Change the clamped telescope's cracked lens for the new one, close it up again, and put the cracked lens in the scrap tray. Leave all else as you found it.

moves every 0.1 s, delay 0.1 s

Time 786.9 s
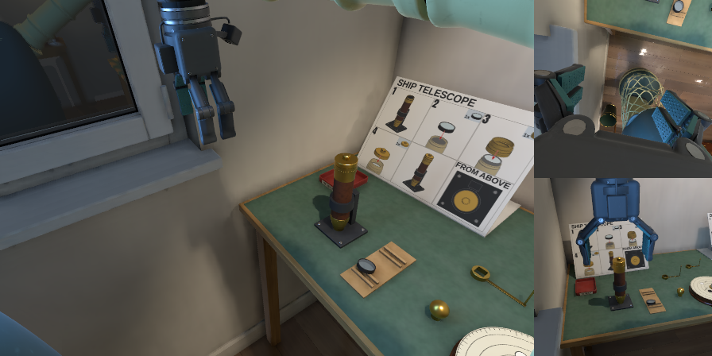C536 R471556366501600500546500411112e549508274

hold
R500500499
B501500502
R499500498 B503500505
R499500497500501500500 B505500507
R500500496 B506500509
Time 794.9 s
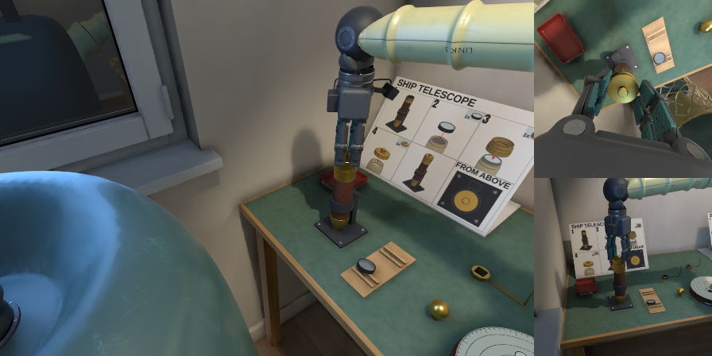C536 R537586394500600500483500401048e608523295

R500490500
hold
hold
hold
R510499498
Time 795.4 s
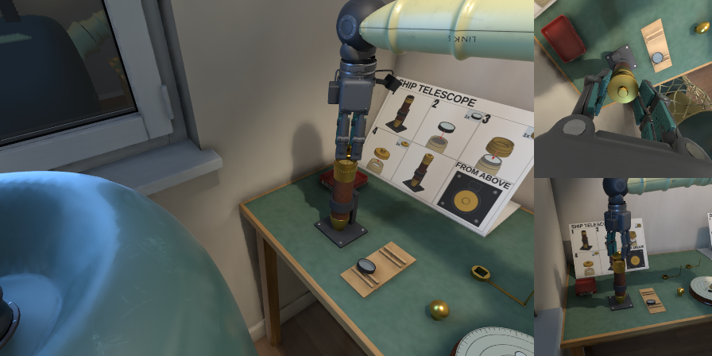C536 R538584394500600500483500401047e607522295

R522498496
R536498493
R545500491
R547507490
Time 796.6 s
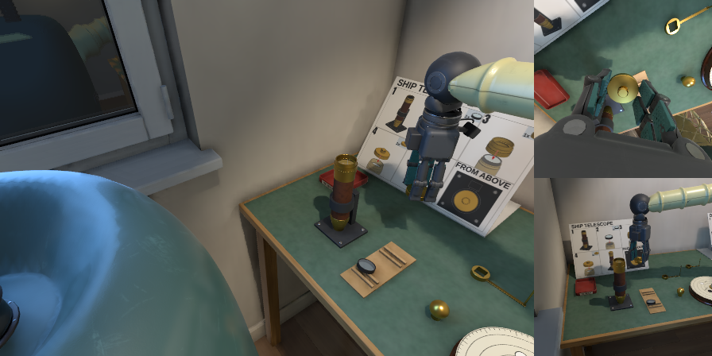C536 R580610384500600500483500401047e624542271

R524544495e508525492
R519543496500500500500
R513542497
R506536498
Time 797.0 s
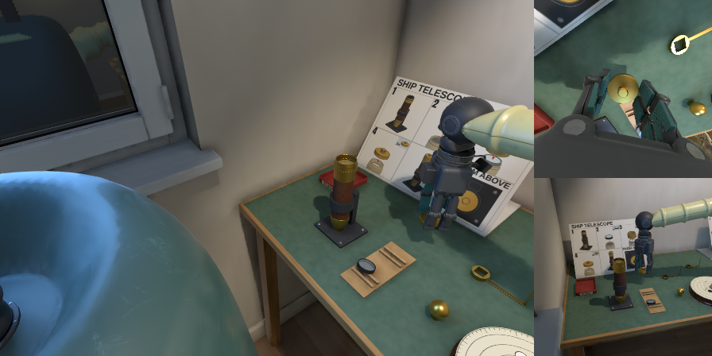C536 R589630382500600500483500401047e627552269

R501530499
R500521500
R499514500
R499506500
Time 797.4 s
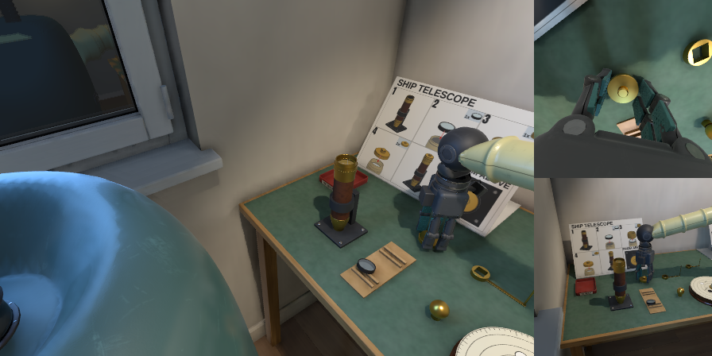C536 R591641382500600500483500401048e627556270

R499504499
hold
hold
R499504499500500500520
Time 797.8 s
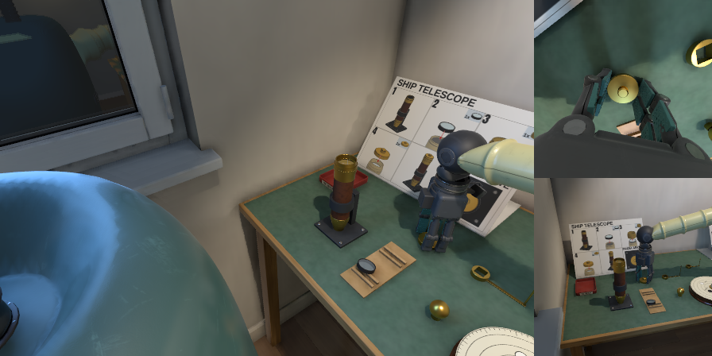C536 R591641382500600500483500401048e627556270

hold
hold
hold
R500492501
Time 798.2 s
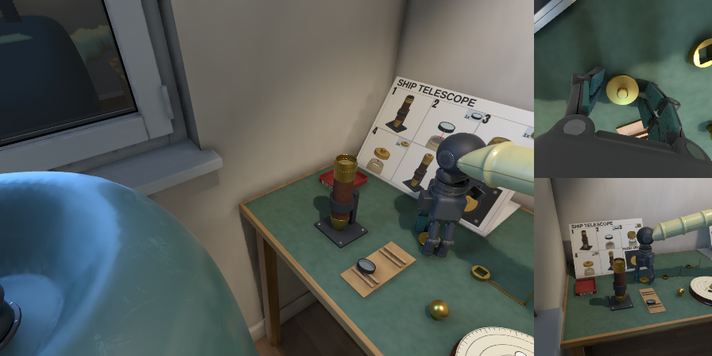C536 R590643381500600500483500401068e627556270

R500481501
R498469501500504500500e499489497
R493459501500512500500
R488457503500524500500
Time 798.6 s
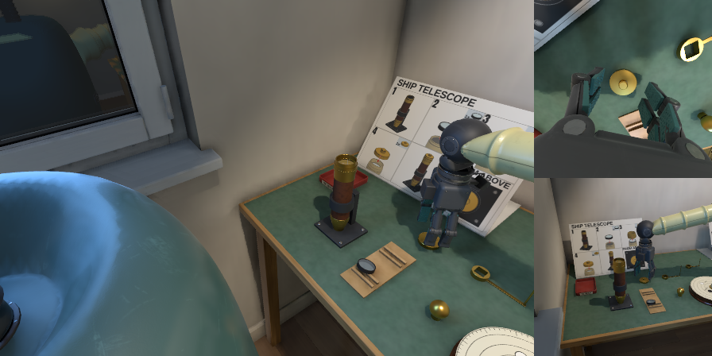C536 R589631382500600500475500403068e627551269

R483460504499537500500
R480464504499545500500
R479464505499548500500
R479464505499548500500e490474508
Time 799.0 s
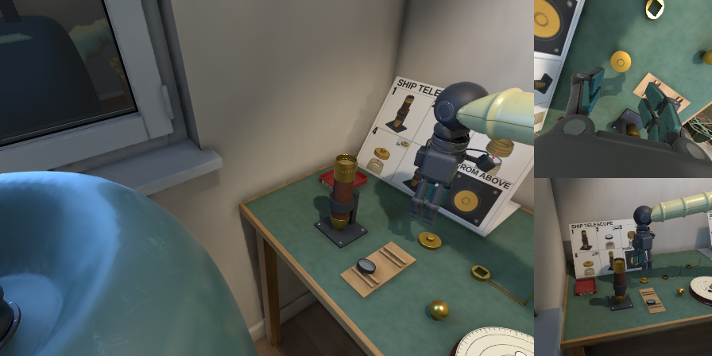C536 R582616383500600500429500429068e624542270

R478465505499548500500e490476508
R478465505500548500500
R479464505500548500500
R478465505499548500500
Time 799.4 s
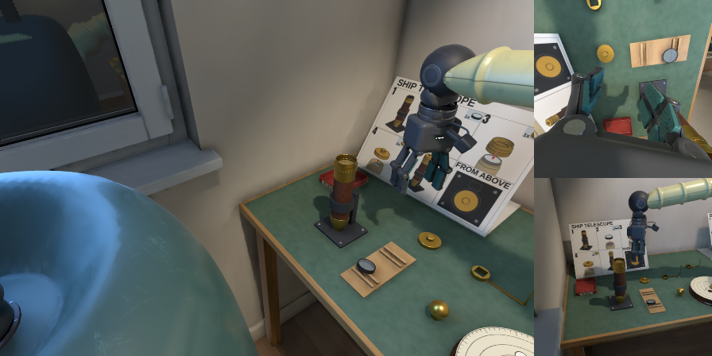C536 R572599386500600501400500503068e618527275

R476466505499548500500
R473469506499548500500
R470473506500548500500
R466481507500547500500e477471513
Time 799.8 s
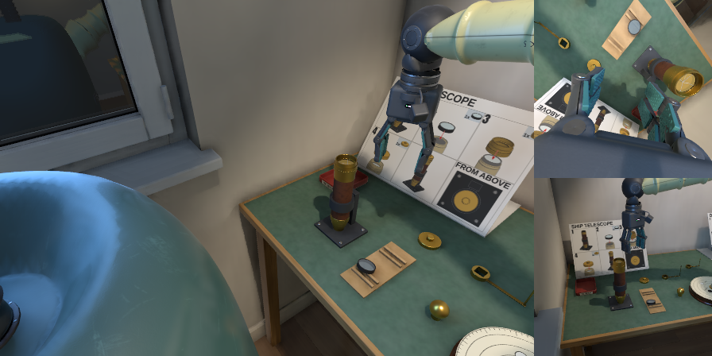C536 R561586388500600500427500568068e609512279

R464488507499547500500e475472516
R463494508499548500500e472471517
R462497508500548500500e469471517
R466506506500541500500e473478517
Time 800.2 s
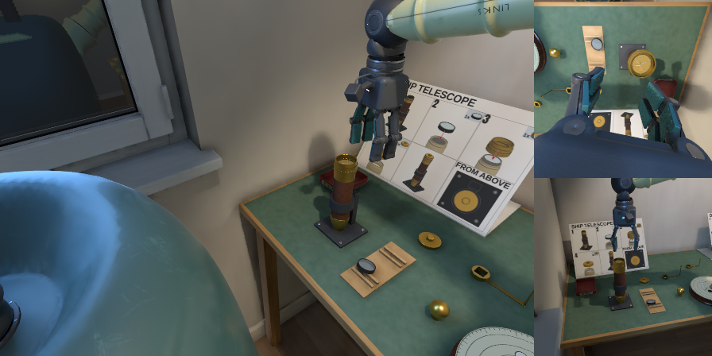C536 R545582392500600500489500599068e597499286

R475520504500528500500
R486528503500515500500
R494527501500506501500
R498518500
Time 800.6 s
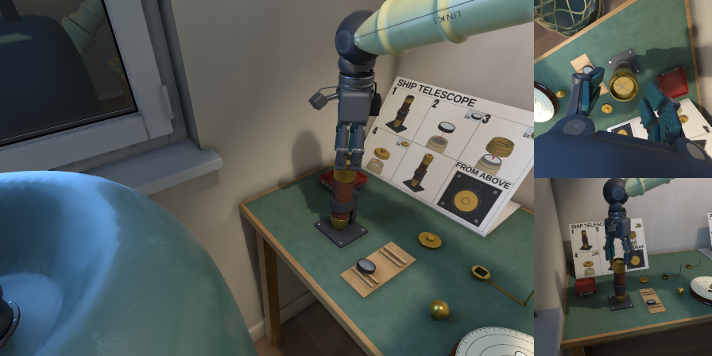C536 R537592394500600500518500598068e592497293

hold
hold
R500499500
hold
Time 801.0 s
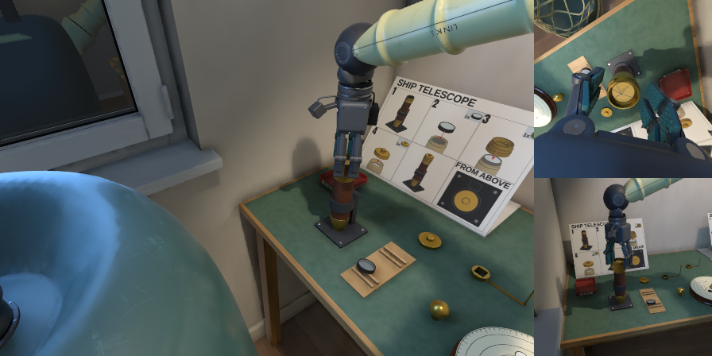C536 R537594394500600500517500598068e592498293

hold
hold
R500500500500500500460
R500500500500500500460
R500500501500500500460
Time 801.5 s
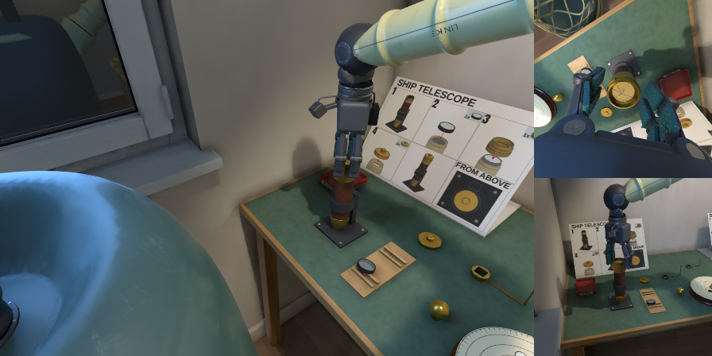C536 R538594394500600500517500598048e593498293

R500500500500500500460
R500500500500500500490
R500500500500500500490
R500500500500488500490
R500500500500466500500
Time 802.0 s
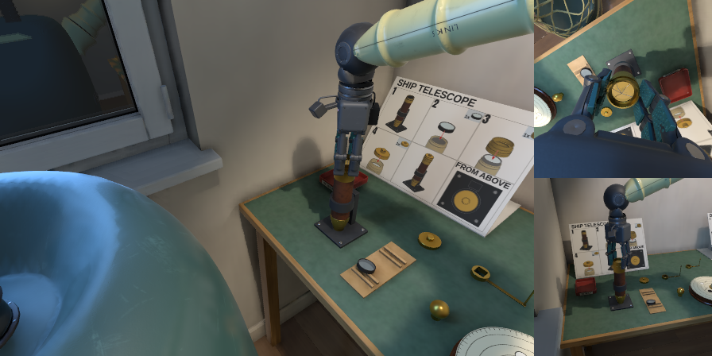C536 R538594394500600500516500599048e593499293

R500500500500451500500
R500500500501447500500
R500500500501446500500e518527502
R500500500501446500500
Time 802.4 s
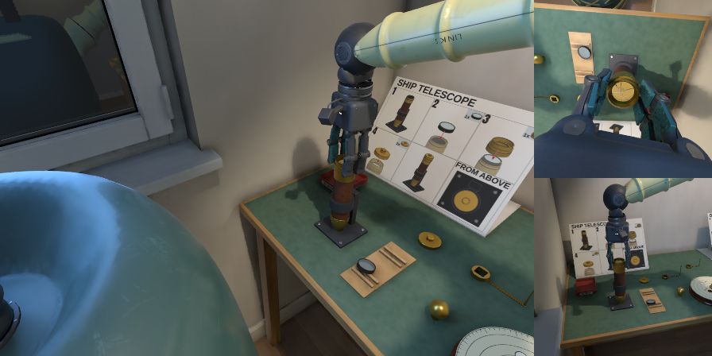C536 R538594394500600500448501586048e600509294

R500500500501446501500
R500500500501447501500
R500500500501447501500
R500500500501447501500
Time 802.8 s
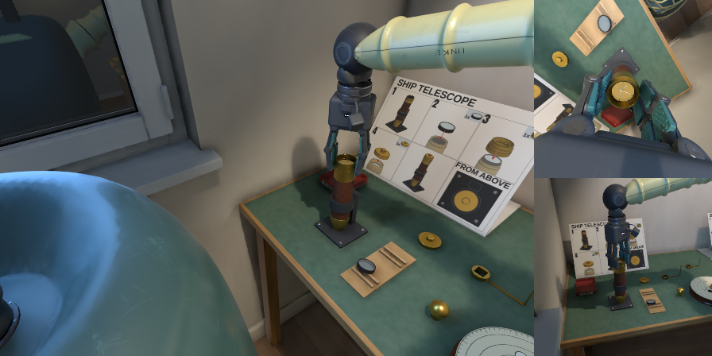C536 R537594394501600500402501522048e605518296

R500500500500447501500e512525502
R500500500500447501500
R500500500500447502500
R500500500500446501500
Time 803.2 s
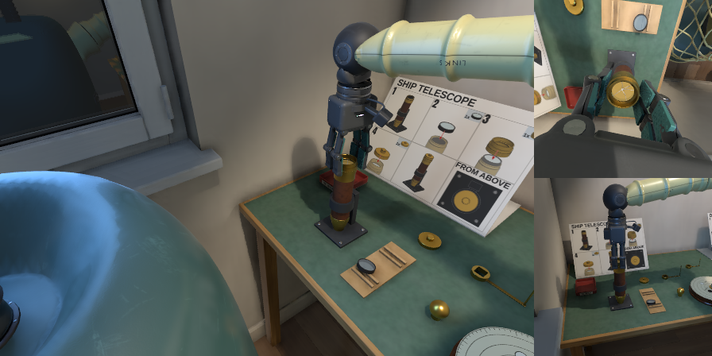C536 R537594394501600500416501445048e609527297

R500500500500447501500
R500500500500447501500
R500500500500446501500e506520503
R500500500500446501500
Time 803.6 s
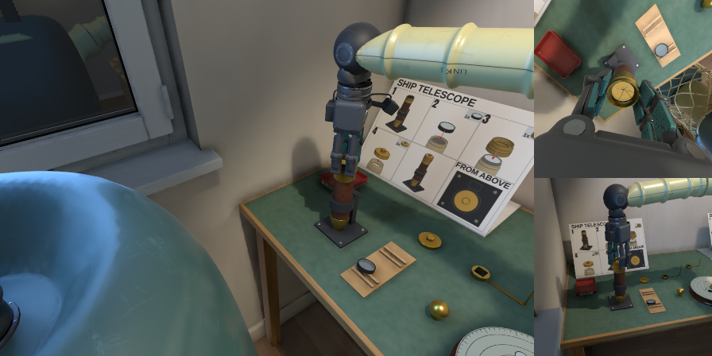C536 R537594394501600501480501402048e611534298

R500500500500446501500
R500500500500446500500e503516504
R500500500500447500500
R500500500500447501500
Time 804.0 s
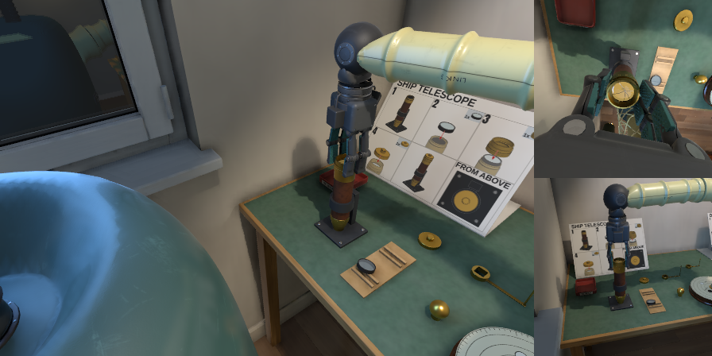C536 R537594394500600500557500418048e613541299

R500500500500447500500e503516503
R500500500500448500500
R500500500500459501500
R500500500500479501500
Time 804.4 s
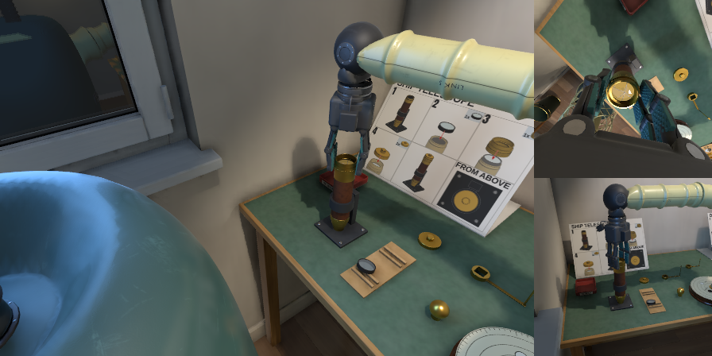C536 R537594394500600500598500481048e614546300

R500500500500494501500
hold
hold
R500500500500500500515
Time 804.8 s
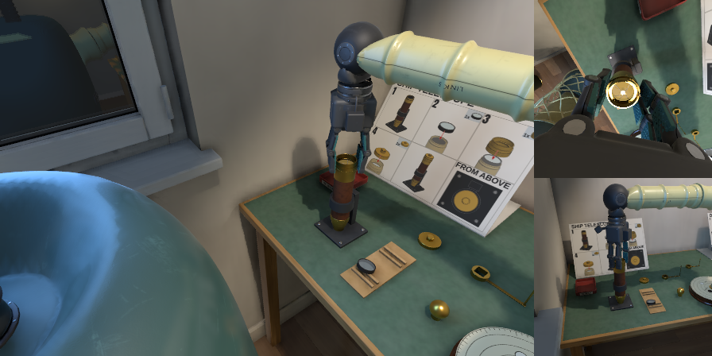C536 R537594394500600500600500491048e614547300

hold
hold
hold
R499500500500510501500
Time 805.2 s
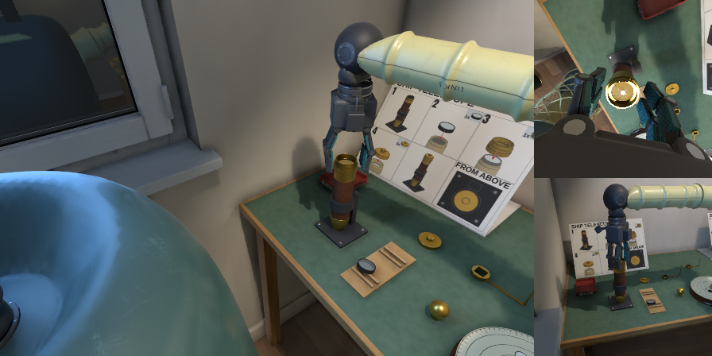C536 R538594394500600500600500492063e614547300

R499500500500530500500
R500500500500546500500e498489498
R499499500500552500500
R500499500500552500500e498488497
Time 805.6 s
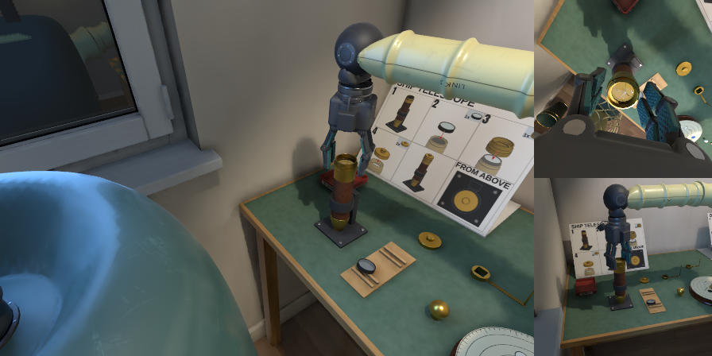C536 R537594394500600500578500437063e613542299

R500500500499552500500
R500500500499552500500
R500499500500552500500e497486497
R499499500500552500500
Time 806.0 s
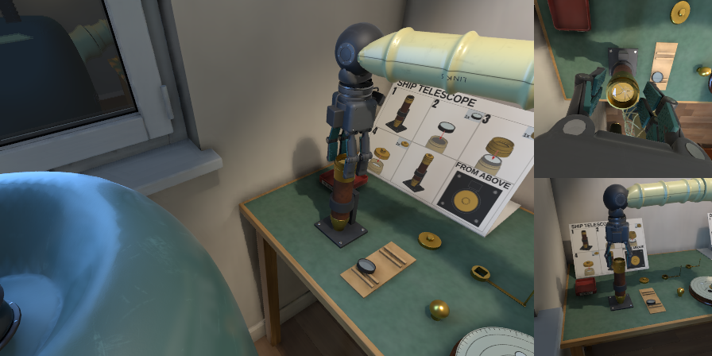C536 R538594394500600500512500401063e612536298

R500500500500553500500
R500500500500552500500
R499499500499552500500e495485498
R499499500499552500500
